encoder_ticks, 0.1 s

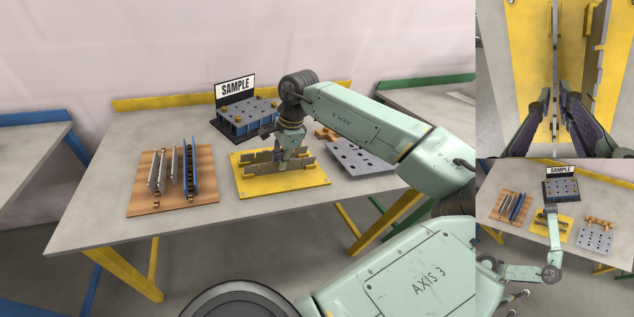R joints 72 106 -81 107 -72 93 -66, 674 -124 896, 1 0 -100, 97 23 1, 15. Torso joints 585. Base. Camera 239 2 1320, 73 2 -68, 3 -100 0
2864,3251,1129,3270,1225,3110,1302,15,585,0,0,2048

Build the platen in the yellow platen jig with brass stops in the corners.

2864,3260,1141,3263,1237,3120,1299,15,585,0,0,2048
